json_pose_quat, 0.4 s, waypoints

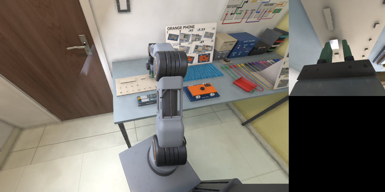R 532 -208 40, 0 0 -100, -98 20 0, 31. Base. Head -27 51. Camera 8 131 545, 56 -29 -77, -46 -89 0
{"arm": {"position": [0.532, -0.208, 0.040], "rotation": [0.000, 0.634, -0.773, -0.002], "gripper": 0.031}, "base": [0.000, 0.000, 0.000], "head": [-0.478, 0.882]}

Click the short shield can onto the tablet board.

{"arm": {"position": [0.538, -0.212, 0.038], "rotation": [-0.001, 0.615, -0.788, 0.002]}, "head": [-0.476, 0.880]}
